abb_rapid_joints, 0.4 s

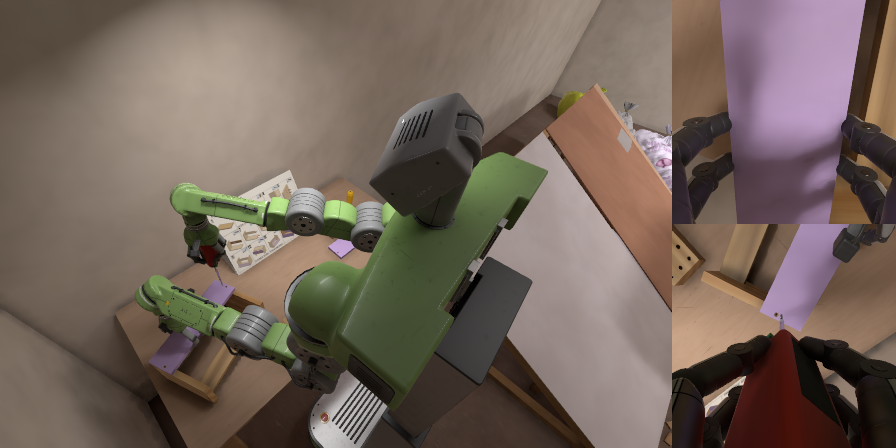R joints -35 63 27 9 39 -119 29, 604 167 339, 4 0 -100, 69 73 3, 19, tips 21 -16 145, 18 19 146, -18 16 145, -18 -16 145. L joints 18 5 69 17 36 -109 35, 554 346 155, 1 -2 -100, -95 -31 -1, 78, tips 19 49 147, 18 -45 147, -18 -45 146, -18 49 146. Torso joints 837. Base. Camera -69 385 1158, 42 -53 -74, -76 -65 3
T_ROB_R: MoveAbsJ [-35.4,63.1,26.6,8.8,39.0,-118.9,28.9], vmax, fine, tool0;
T_ROB_R: g_MoveTo 18.9;
T_ROB_R: Set_thumb [20.6,-16.4,144.8];
T_ROB_R: Set_index [18.4,18.5,146.0];
T_ROB_R: Set_middle [-18.4,15.6,145.0];
T_ROB_R: Set_ring [-18.4,-16.4,145.3];
T_ROB_L: MoveAbsJ [18.0,4.7,68.7,17.1,36.3,-109.1,35.3], vmax, fine, tool0;
T_ROB_L: g_MoveTo 78.1;
T_ROB_L: Set_thumb [18.8,48.9,146.7];
T_ROB_L: Set_index [18.4,-45.1,146.5];
T_ROB_L: Set_middle [-18.4,-45.4,146.5];
T_ROB_L: Set_ring [-18.4,48.5,146.3];
Set_torso [837.4];
Set_base [0.0,0.0,0.0];

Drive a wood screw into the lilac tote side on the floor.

T_ROB_R: MoveAbsJ [-35.5,58.8,32.3,8.5,39.4,-120.5,29.8], vmax, fine, tool0;
T_ROB_R: g_MoveTo 4.0;
T_ROB_R: Set_thumb [16.8,15.8,126.6];
T_ROB_R: Set_index [20.4,-31.5,111.0];
T_ROB_R: Set_middle [-16.4,-31.4,107.0];
T_ROB_R: Set_ring [-16.4,31.6,108.2];
T_ROB_L: MoveAbsJ [18.1,4.4,68.5,17.3,36.3,-108.7,35.0], vmax, fine, tool0;
T_ROB_L: g_MoveTo 63.6;
T_ROB_L: Set_thumb [18.7,16.5,141.2];
T_ROB_L: Set_index [18.4,5.2,130.5];
T_ROB_L: Set_middle [-18.4,4.7,130.6];
T_ROB_L: Set_ring [-18.4,-4.9,130.7];
Set_base [-0.1,0.0,0.0];
